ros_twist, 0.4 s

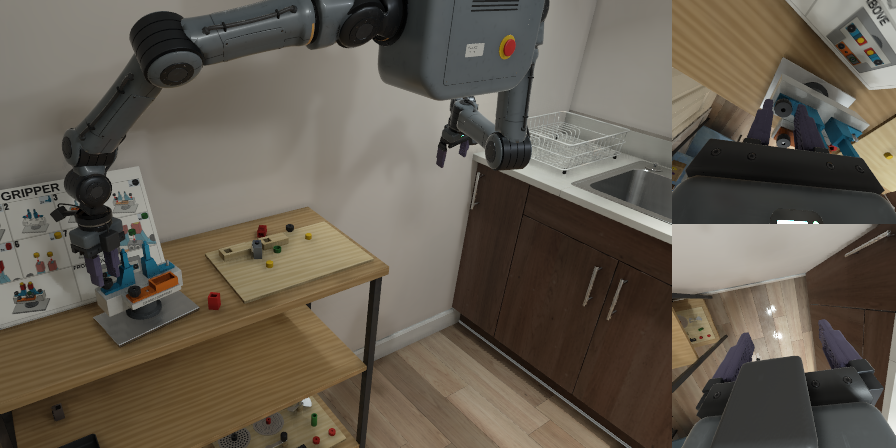R 350 -446 164, 24 -21 -95, -3 -98 21, 94. L 247 711 137, 0 0 -100, 46 -89 0, 32. Base. Camera -788 855 775, 72 -52 -47, -57 -82 4

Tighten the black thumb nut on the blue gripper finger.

right_twist: {linear: {x: 0.000, y: 0.000, z: 0.000}, angular: {x: 0.00, y: 0.00, z: 0.00}}
right_gripper: {position: 0.094}
left_twist: {linear: {x: 0.001, y: 0.001, z: 0.000}, angular: {x: 0.00, y: 0.00, z: 2.20}}
left_gripper: {position: 0.032}
cmd_vel: {linear: {x: 0.000, y: 0.000}, angular: {z: 0.000}}
